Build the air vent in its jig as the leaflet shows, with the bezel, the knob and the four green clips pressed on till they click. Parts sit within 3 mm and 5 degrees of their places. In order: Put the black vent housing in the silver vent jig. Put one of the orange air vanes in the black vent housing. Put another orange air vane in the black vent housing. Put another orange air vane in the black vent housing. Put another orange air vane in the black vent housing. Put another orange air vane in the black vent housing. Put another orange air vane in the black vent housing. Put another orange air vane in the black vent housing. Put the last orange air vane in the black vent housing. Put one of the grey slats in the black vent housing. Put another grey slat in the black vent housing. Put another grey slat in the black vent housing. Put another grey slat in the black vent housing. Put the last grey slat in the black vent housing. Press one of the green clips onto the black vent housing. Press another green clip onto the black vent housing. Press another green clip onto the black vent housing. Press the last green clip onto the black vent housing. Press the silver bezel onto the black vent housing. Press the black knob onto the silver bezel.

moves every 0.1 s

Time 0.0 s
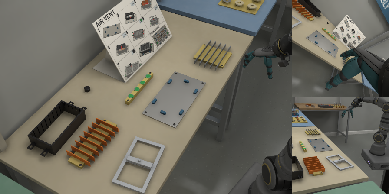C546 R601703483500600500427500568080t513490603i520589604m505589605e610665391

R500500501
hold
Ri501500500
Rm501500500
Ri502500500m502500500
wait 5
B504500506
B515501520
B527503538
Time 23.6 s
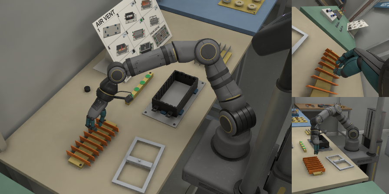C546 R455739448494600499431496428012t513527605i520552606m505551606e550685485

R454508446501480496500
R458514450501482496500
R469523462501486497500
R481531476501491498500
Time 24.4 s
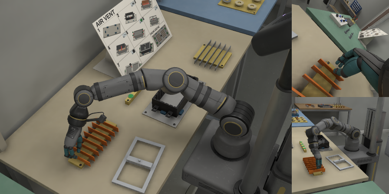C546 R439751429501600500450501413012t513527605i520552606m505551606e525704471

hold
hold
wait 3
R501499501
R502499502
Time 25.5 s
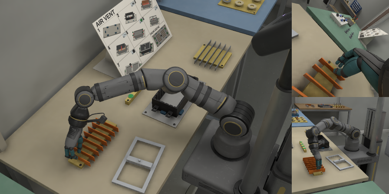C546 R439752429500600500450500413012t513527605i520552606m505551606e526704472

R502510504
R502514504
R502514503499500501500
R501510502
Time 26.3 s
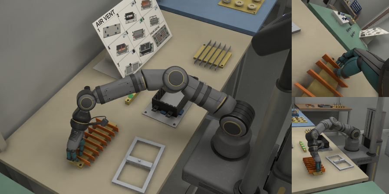C546 R440757430500600500450500413012t513527605i520552606m505551606e526705474

R501499500t500505500i500493500m500494500
Rt500505500m500494500
Rt500505500i500493499m500494499
Rt500505500m500495499
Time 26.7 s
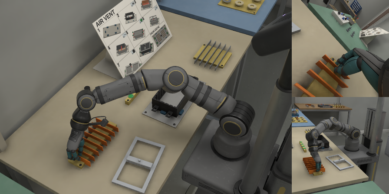C546 R440757430500600500450500413001t513532605i520546606m505546606e526705474

Rt500501499i500497499m500498499
R501498501t500505498i499497498m500497498
R501492501i499497499
R501483502
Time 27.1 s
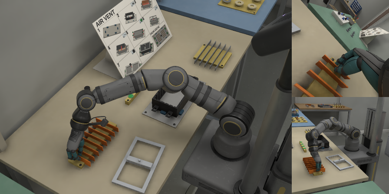C546 R440757430500600500450500413000t513532605i521545606m506545606e526704474

R500470501
R502460503
R512455512
R525458524e525475522
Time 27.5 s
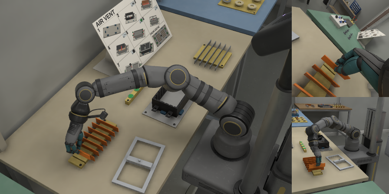C546 R440746431500600500450500413000t513532605i521544606m506545605e528701473

R538470537
R546482545499500500500
R551492549
R553496551
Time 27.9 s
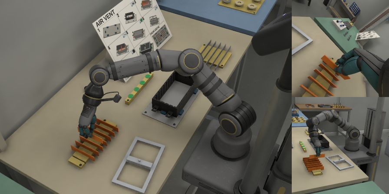C546 R453738443499600499450499414000t513532605i521544606m506545605e541692484

R554497551
R554498551
R554498551
R554498551499500499500
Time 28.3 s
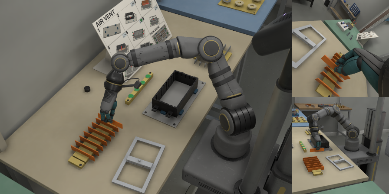C546 R470738459499600499450499414000t513532605i521544606m506545605e559686493

R554498552e555497517
R554498552t501504499m500498500
R553498552499499500500
R553497551
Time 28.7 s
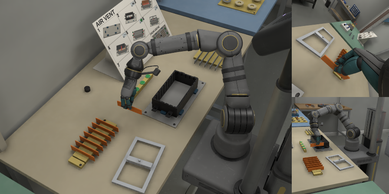C546 R487737475498600498450498414000t513532605i520544606m506545606e576685497

R553497551
R553497552
R553497552
R553497552499500500500
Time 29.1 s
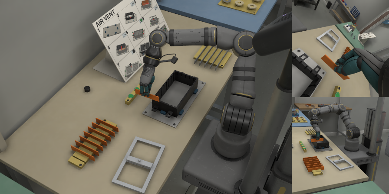C546 R504736491498600498450497413000t513532605i520544606m506545606e591686498

R553497552
R553497552
R553497552
R553498551
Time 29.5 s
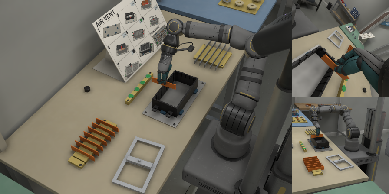C546 R521735507497600497450496414000t513532605i520544606m506545606e602689498

R552498550
R549499548499500499500
R540506540
R530513530t502505498m499498498
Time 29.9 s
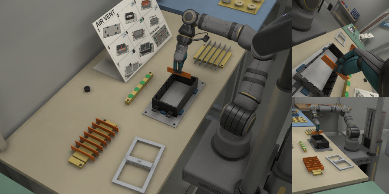C546 R536735521498600496450496414000t513532605i520544606m506545606e608693498

R519517518
R510515509
R503511504
R500507502
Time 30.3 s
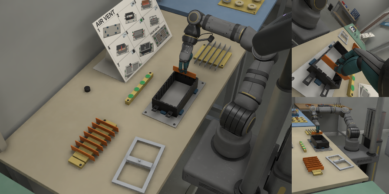C546 R541739526498600496450496414000t514532604i521544606m505545605e610695499

hold
R500502500
hold
hold
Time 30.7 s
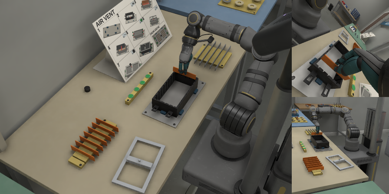C546 R541741526498600496450496414000t514532604i521544606m505545605e610696499

R499500500
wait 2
Rt500504499
hold
R499500500
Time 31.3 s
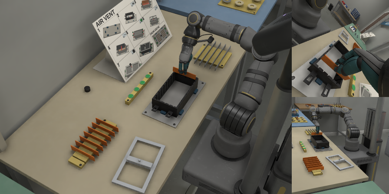C546 R541741526498600496450496414000t513532604i521544606m505545605e610696499

R498500500
hold
hold
hold
R500502499499500499500
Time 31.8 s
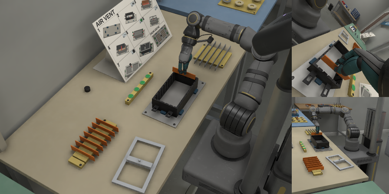C546 R541741526498600496450496414000t513532604i521544606m505545605e609696499

R501504499
R500505499499500498500
R500506499
R499505499
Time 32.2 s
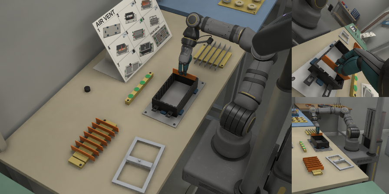C546 R541742525500600495450496414000t513532604i521544606m505545605e609696499

R499504499500501500500
R499504500
R500504500
hold
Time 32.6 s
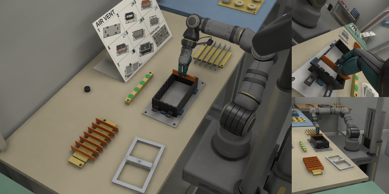C546 R541744525500600495449496414000t513532604i521544606m505545605e610696499

hold
hold
Ri499497499m500499500
hold
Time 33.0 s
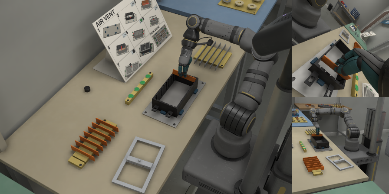C546 R541744525500600495449496414000t513532604i520544606m505545606e610696499

hold
R501500500
R502500500500501500500
hold
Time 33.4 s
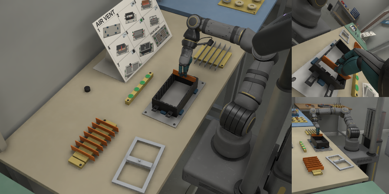C546 R542744525500600495449496414000t513532604i520544606m505545606e610696499

R501500501499502499500
R500500501499501498500m500497499
R499500501499500497500t500503499
R498500500499500497500
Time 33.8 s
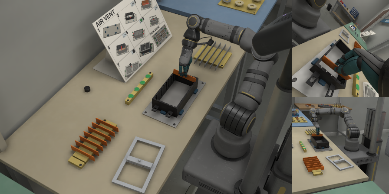C546 R542744525501600495448496415000t513532604i520544606m505544606e610696499

R498500500498500497500m500498499
hold
hold
R499500501
